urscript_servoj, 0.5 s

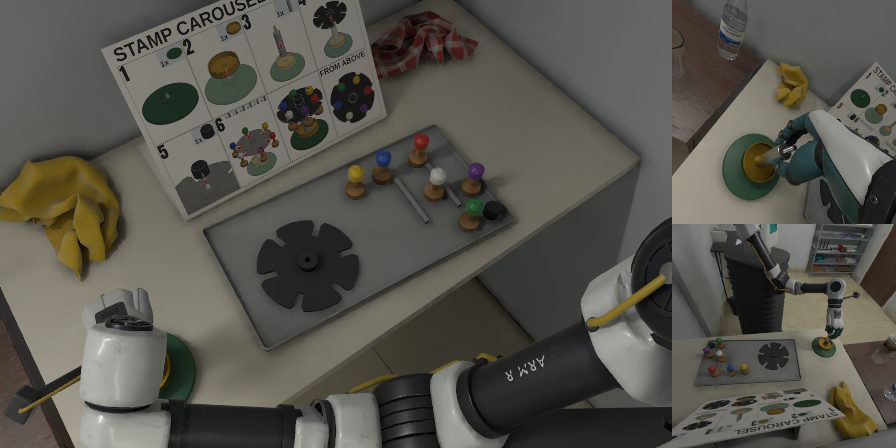R joints 28 -5 80 -36 -88 57, 547 -284 122, 1 1 -100, 50 -87 0, 18, tips 15 30 124, 25 62 125, 6 63 125, -10 43 56, -22 42 51. Torso joints 429. Base. Camera 294 -8 885, -3 -52 -85, -100 2 2
servoj([0.4893, -0.0792, 1.3951, -0.6214, -1.5322, 0.9934])
rq_move(208)
set_thumb([0.015, 0.030, 0.124])
set_index([0.025, 0.062, 0.125])
set_middle([0.006, 0.063, 0.125])
set_ring([-0.010, 0.043, 0.056])
set_little([-0.022, 0.042, 0.051])
set_torso([0.429])
set_base([0.000, 0.000, 0.0000])

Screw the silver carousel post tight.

servoj([0.8430, -0.0881, 0.7551, -0.6309, -1.9146, 2.0179])
rq_move(247)
set_thumb([0.017, 0.047, 0.118])
set_index([0.022, 0.054, 0.122])
set_middle([0.006, 0.054, 0.121])
set_little([-0.022, 0.042, 0.050])
set_base([0.000, 0.000, 0.0007])
